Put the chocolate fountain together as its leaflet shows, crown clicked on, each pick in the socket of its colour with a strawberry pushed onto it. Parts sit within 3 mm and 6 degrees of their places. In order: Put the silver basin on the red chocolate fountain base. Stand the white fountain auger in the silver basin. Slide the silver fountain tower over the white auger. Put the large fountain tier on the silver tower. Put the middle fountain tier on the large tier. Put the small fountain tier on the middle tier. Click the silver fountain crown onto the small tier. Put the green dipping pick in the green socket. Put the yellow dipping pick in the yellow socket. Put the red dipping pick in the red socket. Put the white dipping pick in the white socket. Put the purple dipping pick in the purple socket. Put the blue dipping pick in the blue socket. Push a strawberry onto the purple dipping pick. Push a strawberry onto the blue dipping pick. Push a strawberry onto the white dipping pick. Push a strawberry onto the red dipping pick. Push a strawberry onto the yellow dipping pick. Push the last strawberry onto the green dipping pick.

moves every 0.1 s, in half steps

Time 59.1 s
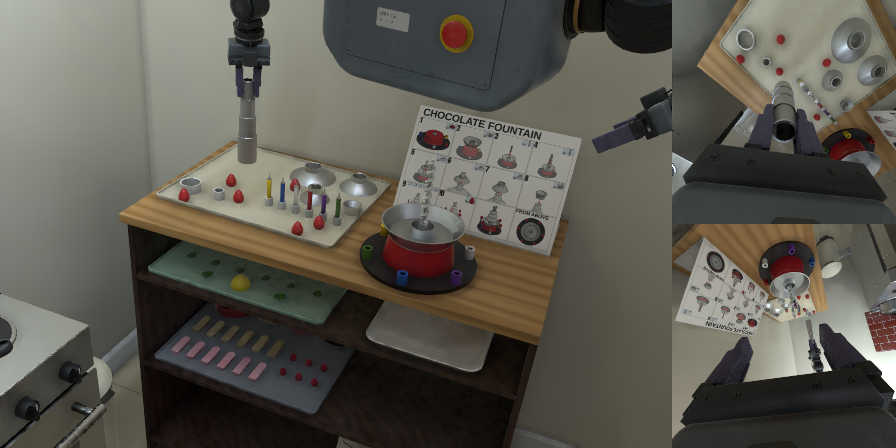C528 R628612550442564550435500424094e676517456 L452637649498600509598500519030e422535587

L570490459500516500500
L575488463498516500500
L576488465499514498500
L572488466500514498500
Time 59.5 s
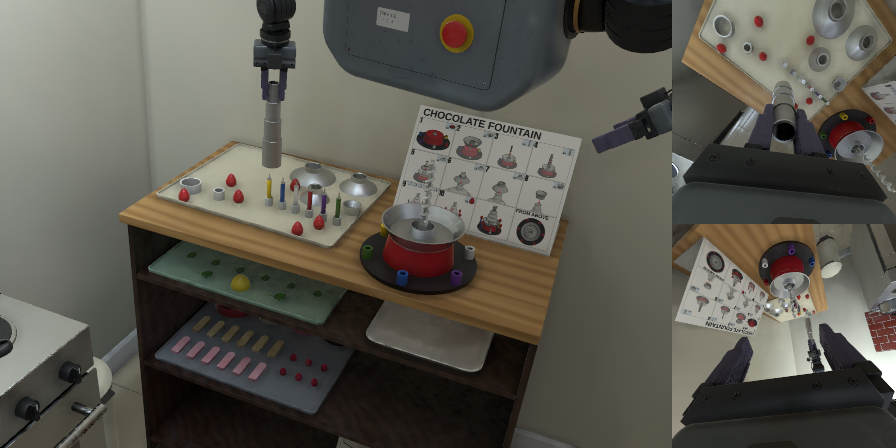C528 R628612550442564550435500424094e676517456 L468635641499600509600500507030e422534587

L570488466500516500500
L573488462498516500500
L577486461500516500500
L573482460500516500500
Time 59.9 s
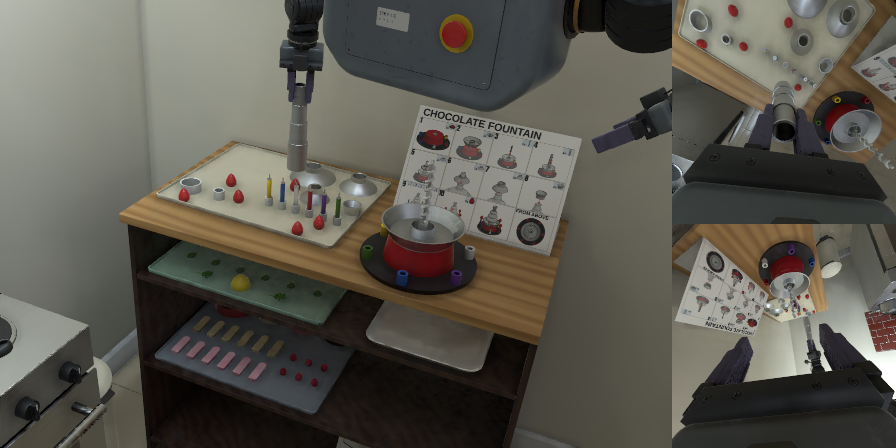C528 R628612550442564550435500424094e676517456 L484632633500600509600501495030e425536592

L571476464500516500500
L569468469500518500500
L568462473498518500500e530502536
L566456473498518500500e534500537
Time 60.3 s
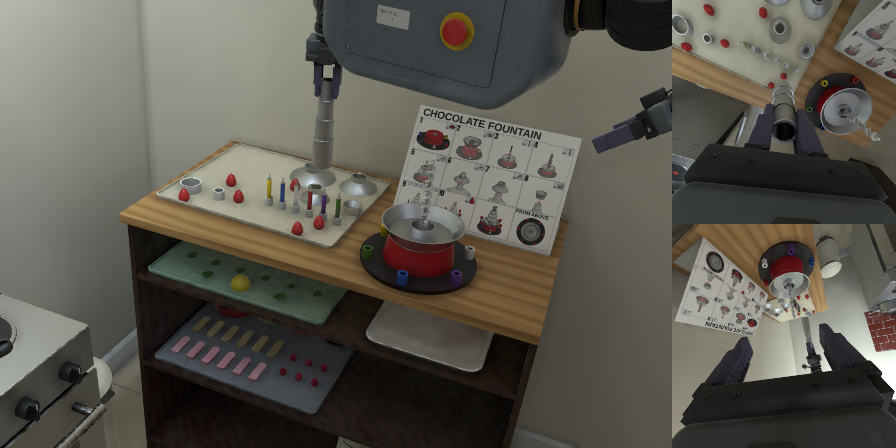C528 R628612550442564550435500424094e676517456 L499625626501600509598500482030e431538599

L566452473500518498500e534498537
L560456471500516498500e536496538
Re499504498 L558460473500516500500e541484537
Re499504498 L558460473500516500500e548468540
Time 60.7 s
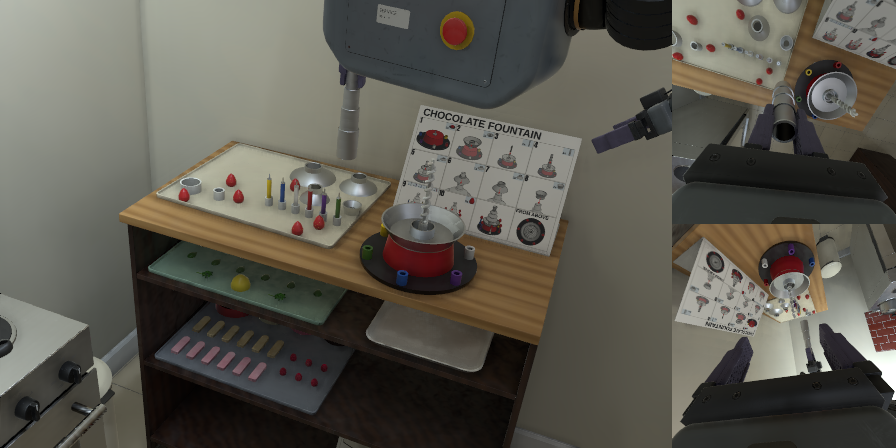C528 R628612550442564550435500424094e676517457 L513616619503600509595500469030e439536607

L562456474500518500500e554458540
L564456474500518500500e560458539
L564456474500518500500e563456536
L566458473500518500500e566448533
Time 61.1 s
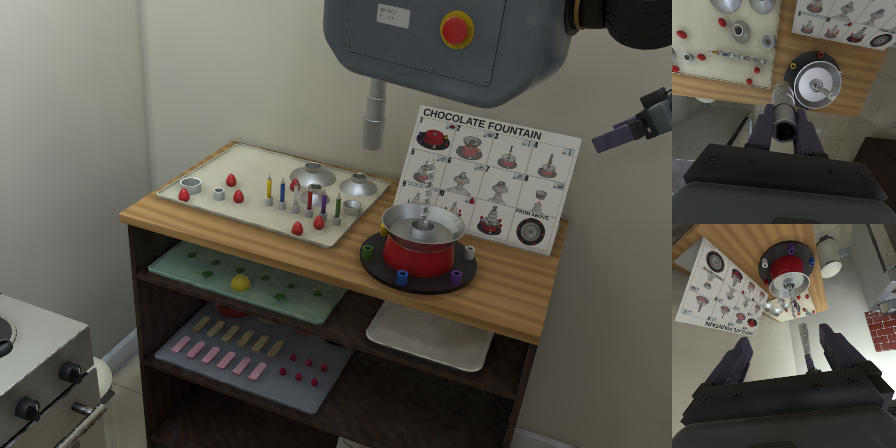C528 R628612550442564550435500424094e676516457 L527606613504600508590500456030e452527615

L569460471500518500500e572440526
L571466470500518500500e579434521
L574472468500516500500e585430514
L578480467500514498500e591432508
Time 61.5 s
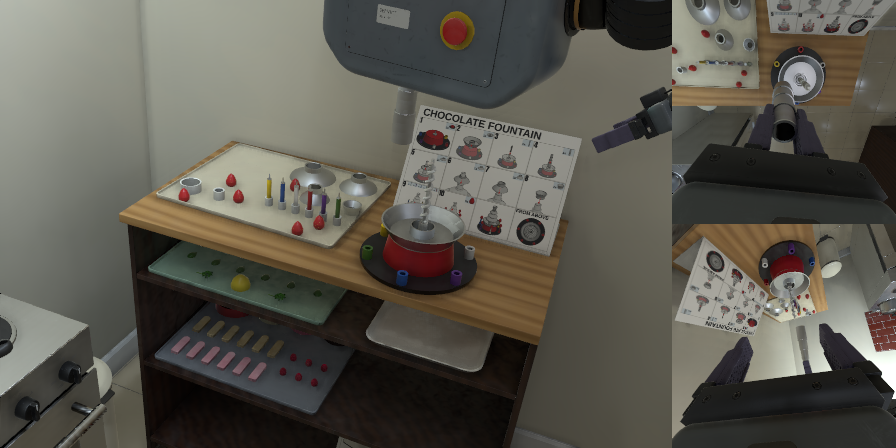C528 R628612550442564550435500424094e676517457 L543600606504600508584501445030e470512620

L576490467500514500500e591452506
L571496472498512500500e583474506
L561502476499510498500e571488503
L543510484500508498500e551498502
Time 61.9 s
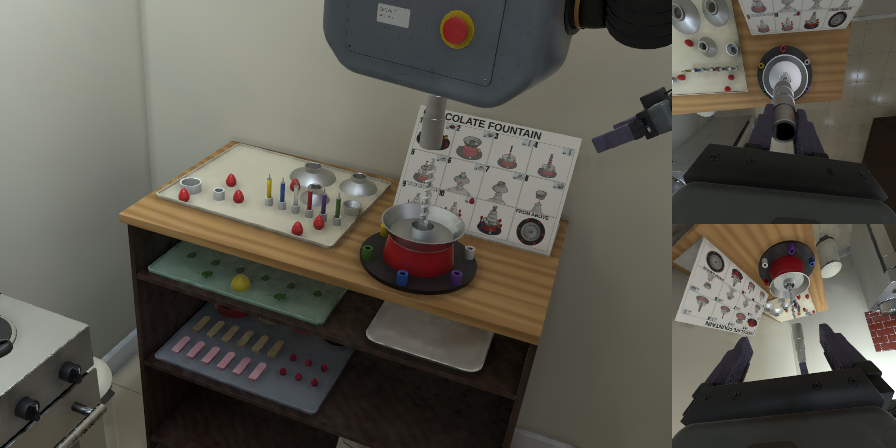C528 R628612550442564550435500424094e676516457 L557599600505600507578500438030e488505621

L525518492
L509514498
hold
hold
L500500500
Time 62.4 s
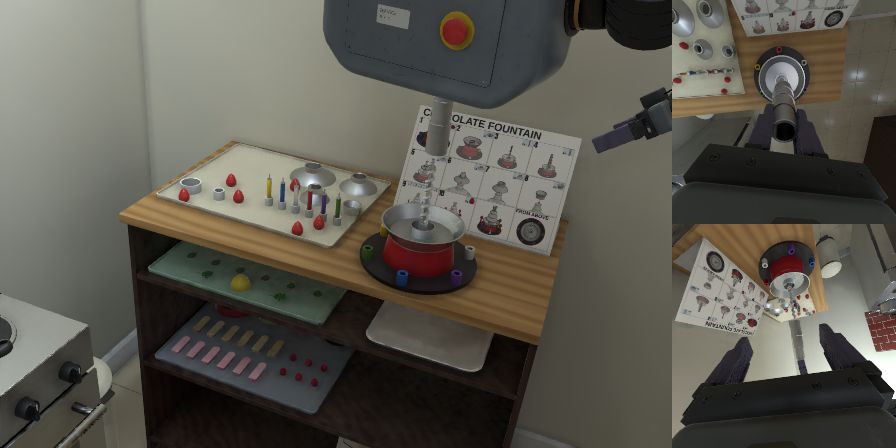C528 R628612550442564550435500424094e676517457 L559602600506600507578500437030e493506622

L498504500
L496508499
L496512499
L498514500
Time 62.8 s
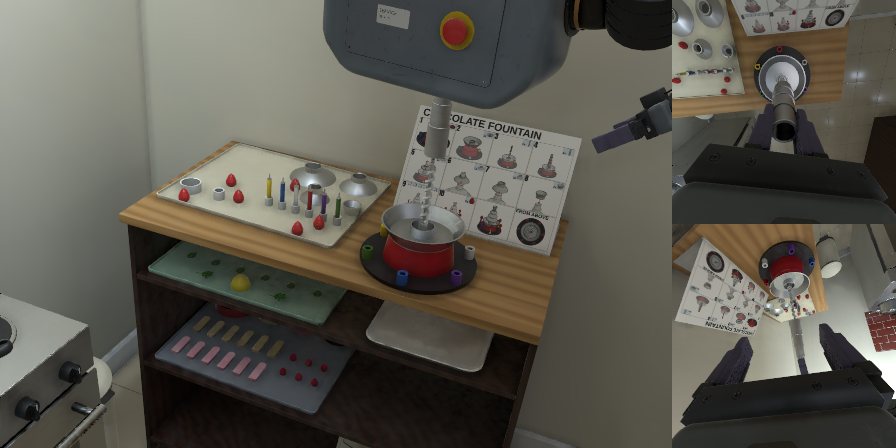C528 R628612550442564550435500424094e676517457 L559604600506600507578500437030e493507622

L499518498
L499518498
L498518500
L500518502
